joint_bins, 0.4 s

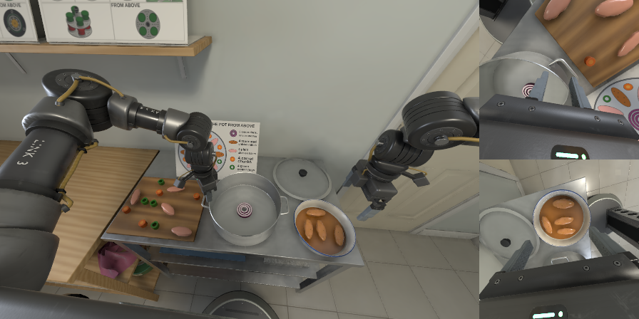R joints 118 47 -118 124 -74 12 -105, 439 -320 227, 0 0 -100, -100 2 0, 110. L joints 102 21 -115 112 -69 5 125, 467 171 137, -3 4 -100, 81 59 0, 41. Torso joints 803. Base. Camera 131 8 662, 71 7 -70, 10 -99 0

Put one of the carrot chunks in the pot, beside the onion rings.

126 128 128 128 129 126 128 255 133 170 113 142 125 122 97 96 131 128 128 128
